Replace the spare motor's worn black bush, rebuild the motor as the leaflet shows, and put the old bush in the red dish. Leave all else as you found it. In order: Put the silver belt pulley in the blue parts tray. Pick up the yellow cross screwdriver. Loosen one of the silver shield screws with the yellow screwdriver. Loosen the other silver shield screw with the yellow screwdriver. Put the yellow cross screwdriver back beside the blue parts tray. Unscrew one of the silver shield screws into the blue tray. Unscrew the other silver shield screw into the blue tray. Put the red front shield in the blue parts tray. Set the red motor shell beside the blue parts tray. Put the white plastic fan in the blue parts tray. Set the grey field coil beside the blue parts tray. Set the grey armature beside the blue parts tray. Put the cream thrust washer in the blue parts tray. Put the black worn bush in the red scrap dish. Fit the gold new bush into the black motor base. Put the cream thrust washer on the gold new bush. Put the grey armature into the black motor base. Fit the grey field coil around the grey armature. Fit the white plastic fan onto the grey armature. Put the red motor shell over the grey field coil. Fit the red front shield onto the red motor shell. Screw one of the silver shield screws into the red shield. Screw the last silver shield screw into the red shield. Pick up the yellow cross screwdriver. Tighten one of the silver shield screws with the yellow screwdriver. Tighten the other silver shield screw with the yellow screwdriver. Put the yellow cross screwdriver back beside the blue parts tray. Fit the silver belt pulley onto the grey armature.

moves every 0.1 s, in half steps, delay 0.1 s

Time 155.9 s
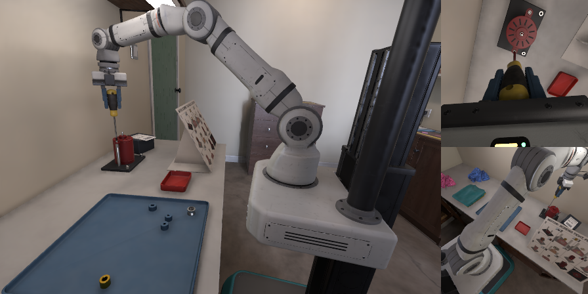C519 R398534448500600501587500550033e485462418

R498510500500442498500
R498510500500442498500
R502510500500442500500
R502510500500442500500
R502510500500442500500
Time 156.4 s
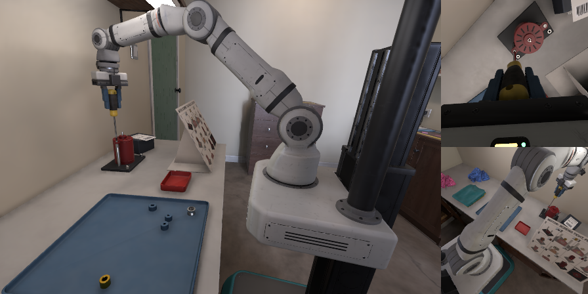C519 R398534449499600501552499585033e485462418

R498510500500442498500
R498510500500442498500
R498510500500442498500
R502510500500442500500
R502510500500442500500
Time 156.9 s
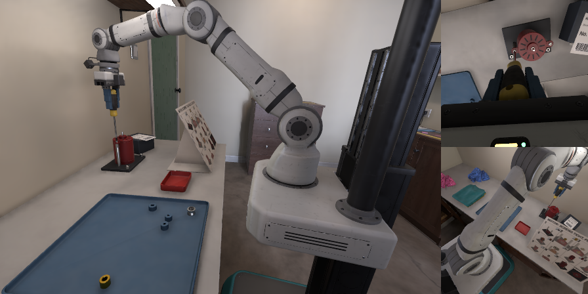C519 R398534449499600501505499600033e485462419

R498510500500442498500
R498510500500442498500
R498510500500442498500
R500510500500442500500
R502510500500442500500
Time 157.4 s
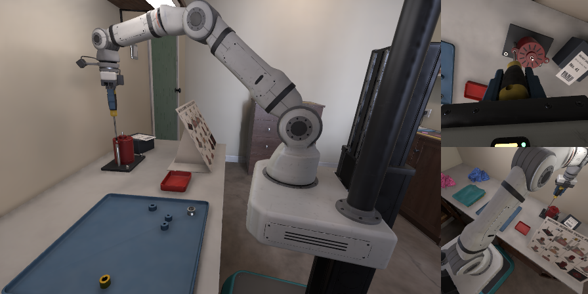C519 R398534449499600501456499590033e485463419

R502510500500442500500
R502510500500442500500
R498510500500442498500
R498510500500442498500
R498510500500442498500
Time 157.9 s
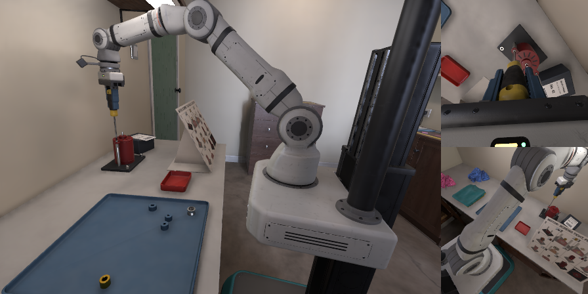C519 R398534450499600500418499558033e485463419

R500510500500442500500
R500510500500442500500
R500510500500442500500
R500510500500442500500
R500510500500442500500
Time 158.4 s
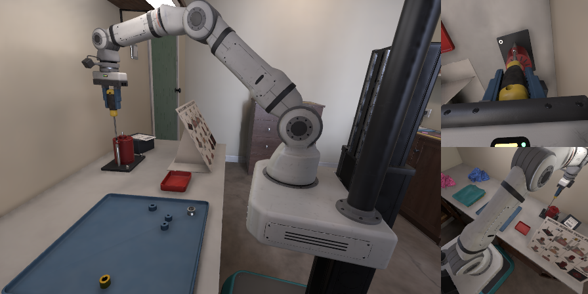C519 R397534450499600500401499511033e485463419

R502504500500456500500
R498498500500482498500
R498498500500502498500
R500498500500508500500
R504496499500508502500
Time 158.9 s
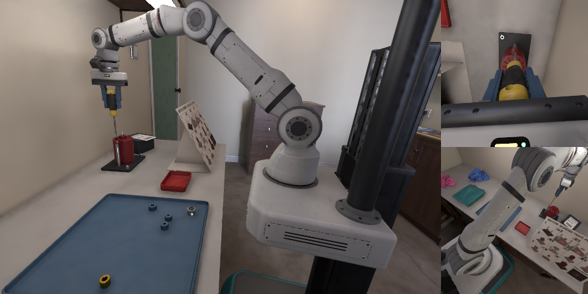C519 R397534450500600499400500490033e484463419

hold
R502494500
R500494500
R500494500
hold
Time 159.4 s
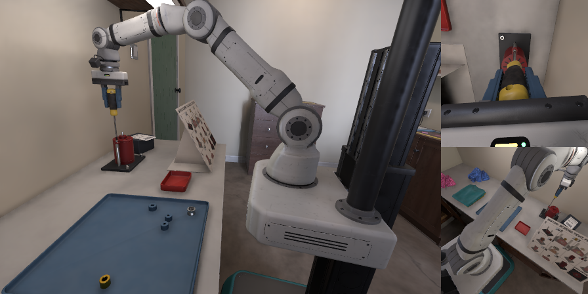C519 R397532449499600500400499493033e485462419

hold
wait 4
R502498500500506500500
R502498500500536500500
R500498500500568500500
R500500500500586500500
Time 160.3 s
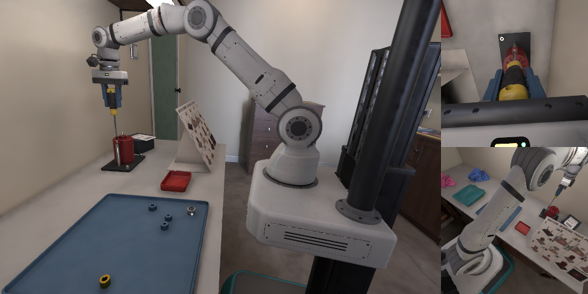C519 R398532450499600500401499516033e485462418

R500500500500590500500
R500500500500592500500
R500498500500592500500
R500498502498590500500
R500498502498590500500
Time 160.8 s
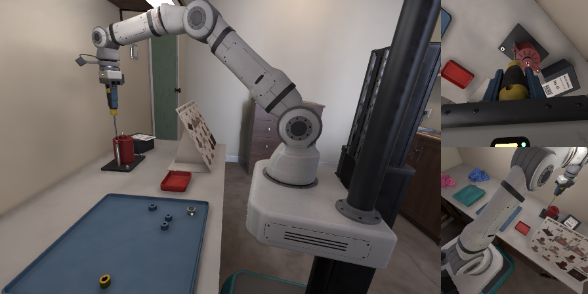C519 R398532449499600500443499582033e485462419

R500498500500592500500
R502500500500592500500
R502500498500590500500
R502498500500590500500
R500498500500592500500
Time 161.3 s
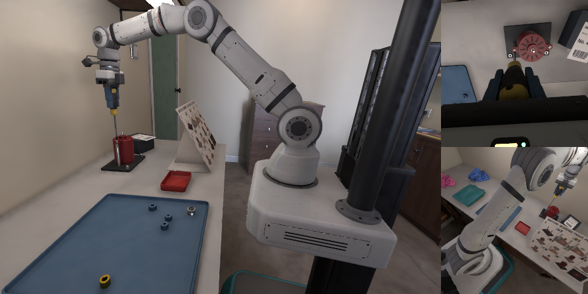C519 R398532449499600501519499598033e485462418

R500500500500592500500
R500500500500592500500
R500498500500590500500
R500498500500590500500
R500498500500592500500
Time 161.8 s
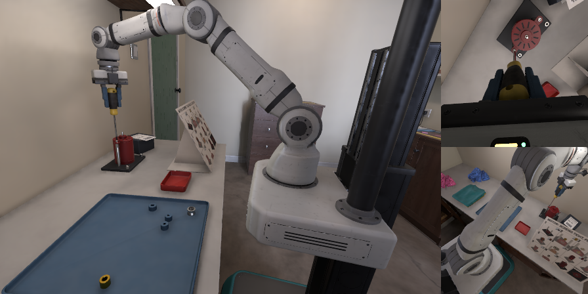C519 R398532448500600501584499555033e485462418

R500498500500592500500
R500498498500586500500
R500500500500556500500
R500500500
hold
